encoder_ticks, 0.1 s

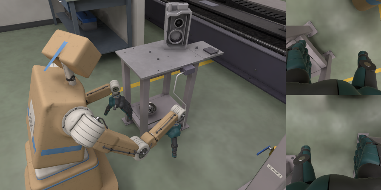R joints 58 6 71 10 -116 -74, 618 -143 317, -22 0 -98, 0 100 0, 156, tips 0 -96 181, 43 93 184, 14 93 184, -14 93 184, -43 93 184. L joints 19 22 115 22 -108 -15, 466 296 288, 2 -1 -100, -87 50 -2, 156, tips 0 101 177, 43 -98 181, 14 -98 181, -14 -98 181, -43 -98 181. Torso joints 71. Camera 72 -784 1406, 38 67 -63, 87 -49 1
2703,2117,2857,2164,727,1205,156,0,-96,181,43,93,184,14,93,184,-14,93,184,-43,93,184,2269,2303,3358,2303,820,1878,156,0,101,177,43,-98,181,14,-98,181,-14,-98,181,-43,-98,181,71

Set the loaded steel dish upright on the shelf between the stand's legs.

2703,2116,2857,2163,728,1205,156,0,-96,181,43,93,184,14,93,184,-14,93,184,-43,93,184,2269,2304,3356,2307,815,1879,156,0,102,177,43,-99,181,14,-99,181,-14,-98,181,-43,-99,181,71
